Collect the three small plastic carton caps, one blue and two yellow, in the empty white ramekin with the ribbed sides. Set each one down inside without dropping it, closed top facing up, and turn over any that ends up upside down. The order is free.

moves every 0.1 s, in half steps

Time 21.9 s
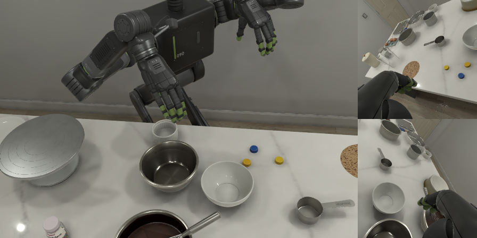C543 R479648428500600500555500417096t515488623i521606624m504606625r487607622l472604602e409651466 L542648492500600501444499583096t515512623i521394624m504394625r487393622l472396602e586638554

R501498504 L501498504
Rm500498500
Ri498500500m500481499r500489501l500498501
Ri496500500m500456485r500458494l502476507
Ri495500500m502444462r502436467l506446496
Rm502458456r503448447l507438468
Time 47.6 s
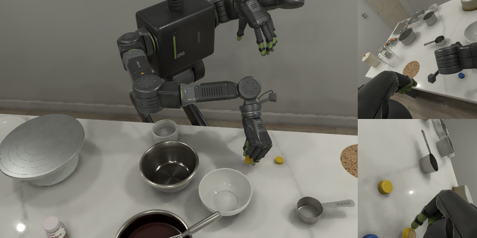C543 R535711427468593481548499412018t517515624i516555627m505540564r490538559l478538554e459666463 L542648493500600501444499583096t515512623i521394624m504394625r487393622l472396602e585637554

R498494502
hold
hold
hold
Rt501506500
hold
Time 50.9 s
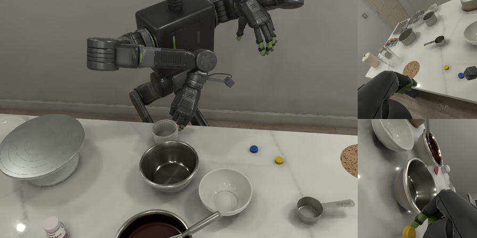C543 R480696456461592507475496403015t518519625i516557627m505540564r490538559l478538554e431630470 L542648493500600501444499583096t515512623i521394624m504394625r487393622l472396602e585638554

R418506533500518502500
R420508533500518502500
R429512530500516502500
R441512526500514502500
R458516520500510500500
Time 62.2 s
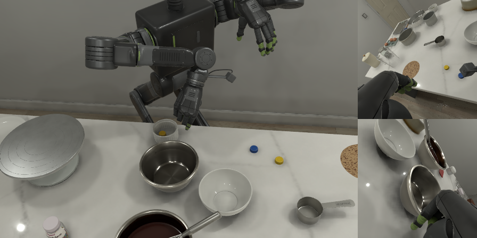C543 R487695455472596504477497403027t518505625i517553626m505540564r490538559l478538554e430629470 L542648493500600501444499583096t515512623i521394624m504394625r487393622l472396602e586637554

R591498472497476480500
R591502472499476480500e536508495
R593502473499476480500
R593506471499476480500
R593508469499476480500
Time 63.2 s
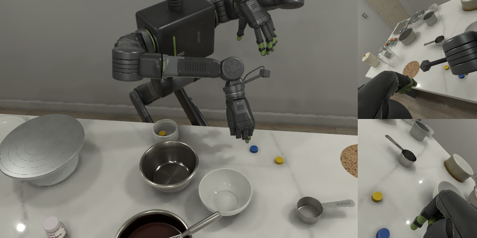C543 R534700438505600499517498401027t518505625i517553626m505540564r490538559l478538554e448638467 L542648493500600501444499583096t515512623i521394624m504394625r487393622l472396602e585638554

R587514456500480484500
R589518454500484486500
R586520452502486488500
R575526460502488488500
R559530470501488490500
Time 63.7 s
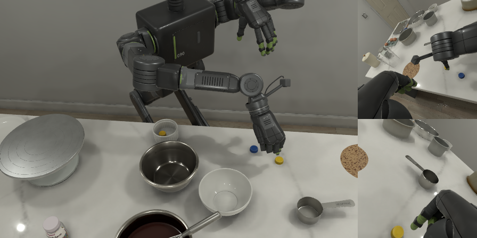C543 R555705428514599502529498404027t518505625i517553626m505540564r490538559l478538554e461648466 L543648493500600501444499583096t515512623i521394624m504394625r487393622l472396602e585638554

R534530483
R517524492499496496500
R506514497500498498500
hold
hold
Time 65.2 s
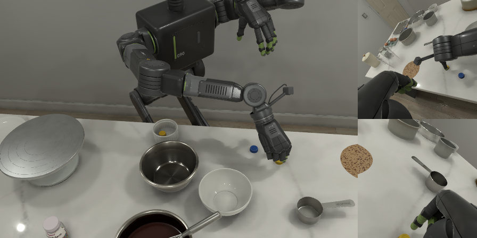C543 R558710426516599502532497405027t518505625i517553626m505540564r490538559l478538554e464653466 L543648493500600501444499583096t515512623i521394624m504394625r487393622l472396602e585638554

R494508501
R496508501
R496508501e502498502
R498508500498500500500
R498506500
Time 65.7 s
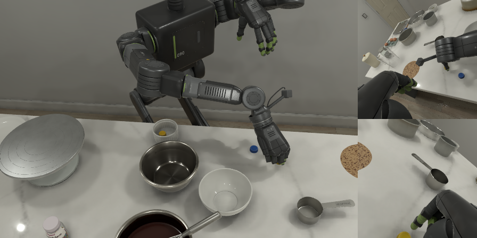C543 R557712425516599502532497405027t518505625i517554626m505540564r490538559l478538554e464653466 L542648493500600501445499583096t515512623i521394624m504394625r487393622l472396602e585637554

R498508502
R498508502
R498508502
R498508502
R498506502
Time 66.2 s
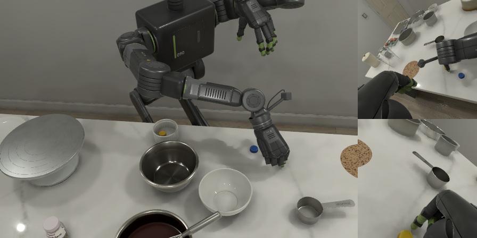C543 R557715425516599502532496405027t518505625i517554626m505540564r490538559l478538554e464654466 L543648493500600501444499583096t515512623i521394624m504394625r487393622l472396602e586637554

R498504502
hold
hold
Rt500498500
R500498502502502500500t500499500
R503498504
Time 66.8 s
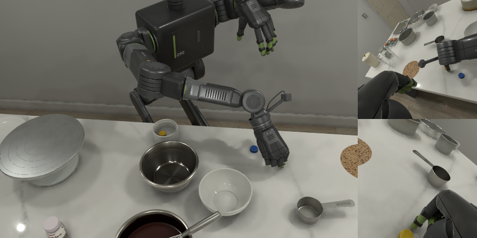C543 R557715425516599502532497405028t518505625i517554626m505540564r490538559l478538554e464654466 L542648493500600501444499583096t515512623i521394624m504394625r487393622l472396602e586637554

R503498506504500501500t501500500
R503498506
hold
Rt499500500
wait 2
Rt499513500
hold
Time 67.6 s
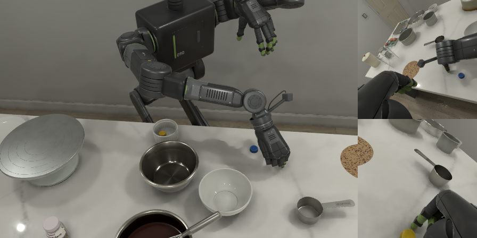C543 R557716426515599504532499405026t518506625i517554626m505540564r490538559l478538554e465655466 L542648493500600501444499583096t515512623i521394624m504394625r487393622l472396602e586637554

Rt500513500
Rt500513498
Rt500513498
Rt500513498
Rt500509499
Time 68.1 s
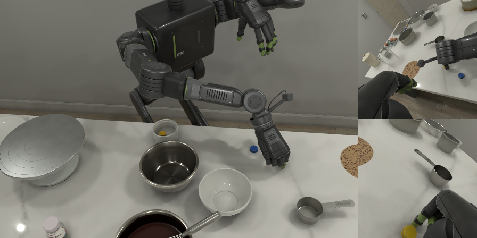C543 R557715426515599504532499405014t517520624i516558627m505540564r490538559l478538554e465655466 L543648493500600501444499583096t515512623i521394624m504394625r487393622l472396602e586637554

Rt501506500
Rt502504500
Rt502503500
Rt501502500
hold
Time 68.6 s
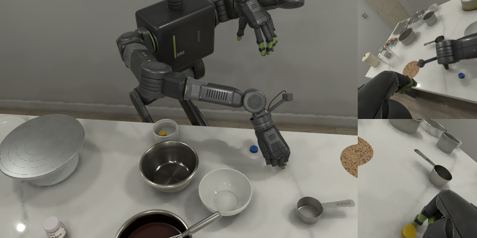C543 R557715426515599504532499405014t519521625i516558627m505540564r490538559l478538554e465655466 L543648493500600501444499583096t515512623i521394624m504394625r487393622l472396602e586637554

hold
R500486502
R498472502500502500500
R491454505500506500500
R477444511500510500500
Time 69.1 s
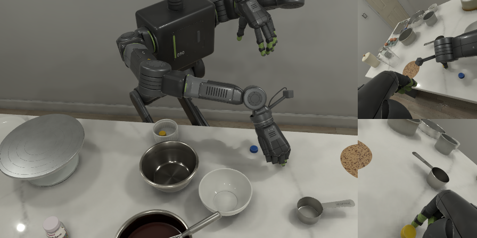C543 R557713426515599504531499405014t519520625i516558627m505540564r490538559l478538554e465653466 L543648493500600501444499583096t515512623i521394624m504394625r487393622l472396602e586637554

R457438522500514500500
R438440533500518500500
R427450540500520500500
R425464540500522500500
R428478536500524500500
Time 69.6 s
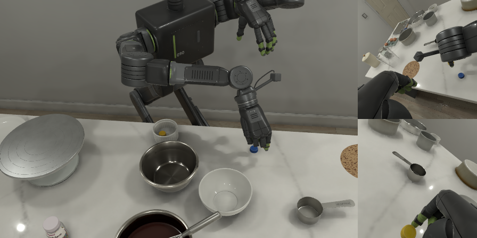C543 R543699433516599501516498401014t519520625i516558627m505540564r490538559l478538554e452643466 L542648493500600501445499583096t515512623i521394624m504394625r487393622l472396602e586637554

R436486531500528502500
R439490528500532502500
R443490526500532502500
R443490524498532502500
R443492524500532502500
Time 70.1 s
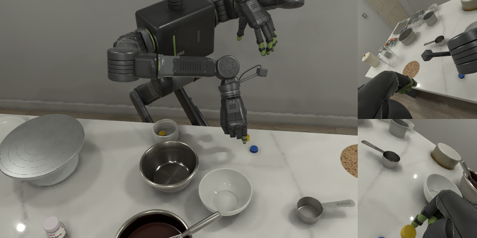C543 R529697438516599496492498400014t519520625i516558627m505540564r490538559l478538554e444638466 L542648493500600501444499583096t515512623i521394624m504394625r487393622l472396602e586637554

R443492524500532502500
R443494524500532502500e481482507
R442494522498532502500
R441494524498534502500
R439494524500532500500
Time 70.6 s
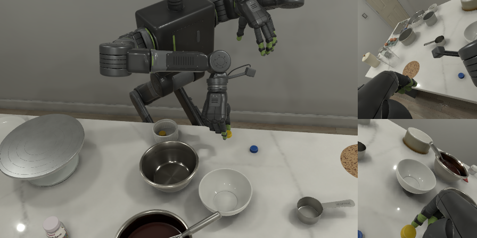C543 R516696443514599492468497405014t519520625i516558627m505540564r490538559l478538554e439634468 L542648493500600501444499583096t515512623i521394624m504394625r487393622l472396602e586637554

R439494524500532500500
R437494525500532500500
R435494525500534502500
R437496527500532502500
R435496529498532502500e473490508
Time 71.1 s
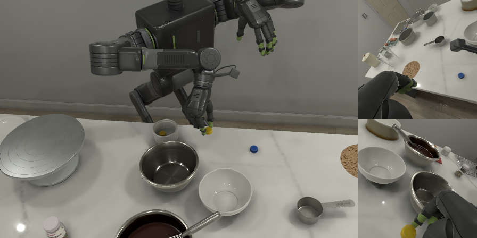C543 R501695448512599488444497417014t519520625i516558627m505540564r490538559l478538554e432633468 L542648493500600501444499583096t515512623i521394624m504394625r487393622l472396602e586637554

R432498531498530502500e472476516
R428500532500530502500e466474519
R422502535500528502500
R420504537500528502500
R418506537500528502500
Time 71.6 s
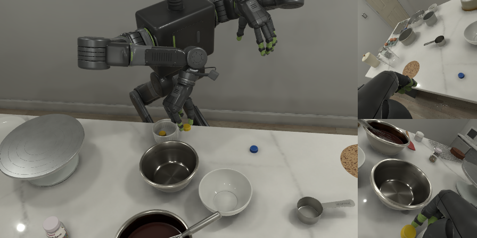C543 R481695455507599485424495435014t519520625i516558627m505540564r490538559l478538554e423630471 L542648493500600501444499583096t515512623i521394624m504394625r487393622l472396602e586637554

R422508535500528500500
R430514532500526502500
R443516528500522502500e467510506
R460518519500516502500
R478516513500510500500
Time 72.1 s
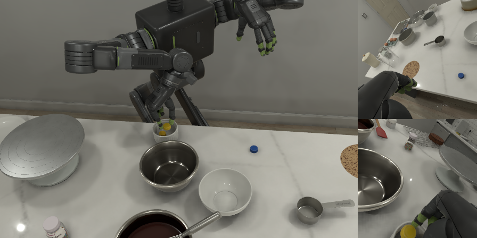C543 R466699461504599483413495451014t519520625i516558627m505540564r490538559l478538554e413633472 L542648493500600501444499583096t515512623i521394624m504394625r487393622l472396602e586638554

hold
R497502506
R501498504
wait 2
R500498502
hold
R501500504
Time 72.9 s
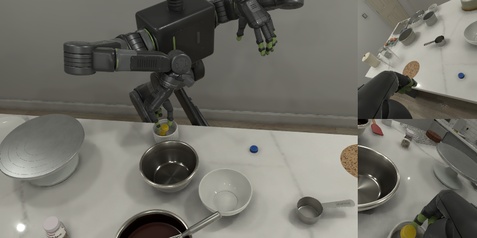C543 R464701462503599484412495453014t519520625i516558627m505540564r490538559l478538554e412634472 L542648493500600501444499583096t515512623i521394624m504394625r487393622l472396602e585638554

hold
R503498504
hold
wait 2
R500500502
R500502502
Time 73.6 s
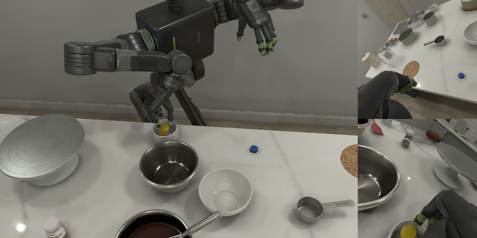C543 R465701462503599484412495453014t519520625i516558627m505540564r490538559l478538554e412634472 L542648493500600501444499583096t515512623i521394624m504394625r487393622l472396602e585638554

R500506502
R500506502
R500508502
R500508502
R500510502
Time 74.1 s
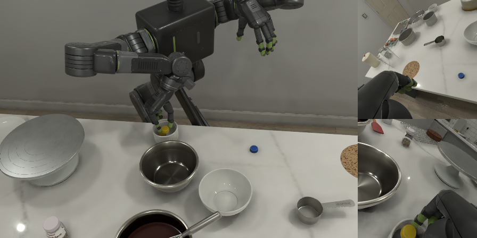C543 R464703462503599484412495453014t519520625i516558627m505540564r490538559l478538554e413635472 L542648493500600501444499583096t515512623i521394624m504394625r487393622l472396602e585638554

R500510502
R502512502
R503512504
R502510502
R502510502
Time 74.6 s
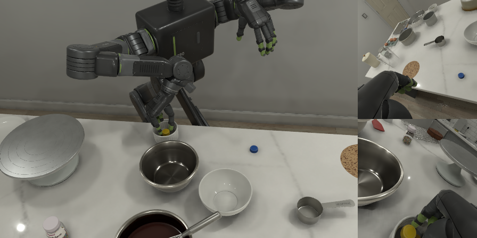C543 R465706462503599484412495453014t519520625i516558627m505540564r490538559l478538554e414636471 L542648493500600501444499583096t515512623i521394624m504394625r487393622l472396602e585638554

R502510500
R502510500
R502508500
R500508502
R501506504
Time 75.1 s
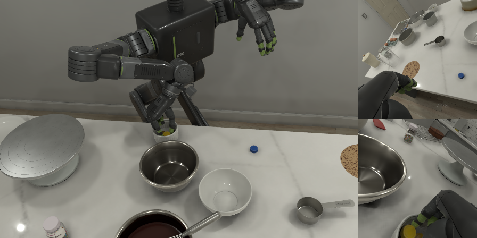C543 R465709461503599484412495453014t519520625i516558627m505540564r490538559l478538554e415637470 L542648493500600501444499583096t515512623i521394624m504394625r487393622l472396602e585638554

R501506504
R500504502
R500504502
R500502502
R500502502
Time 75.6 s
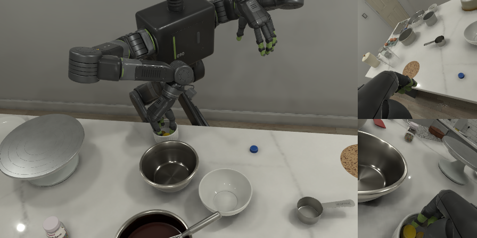C543 R465711461503599484412495453014t519520625i516558627m505540564r490538559l478538554e415638469 L542648493500600501444499583096t515512623i521394624m504394625r487393622l472396602e585638554

R500502502
R501502504
hold
R499500504
hold
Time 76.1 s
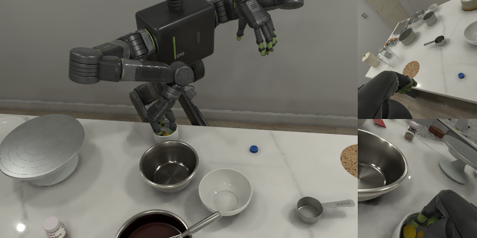C543 R465712461503599484412495453014t519520625i516558627m505540564r490538559l478538554e415638469 L542648493500600501444499583096t515512623i521394624m504394625r487393622l472396602e585638554

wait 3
R501498504
R501500504
R501502506
R501504506
R499502508
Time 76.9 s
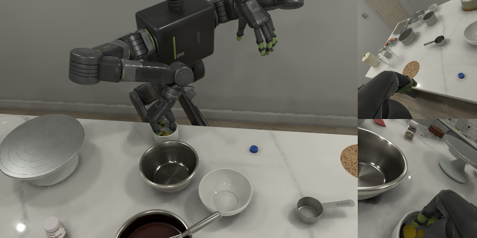C543 R465712462503599484412495453014t519520625i516558627m505540564r490538559l478538554e415639469 L542648493500600501444499583096t515512623i521394624m504394625r487393622l472396602e585638554

R499500508e504494501
R497498510
R499496510
R497498510
R497498508
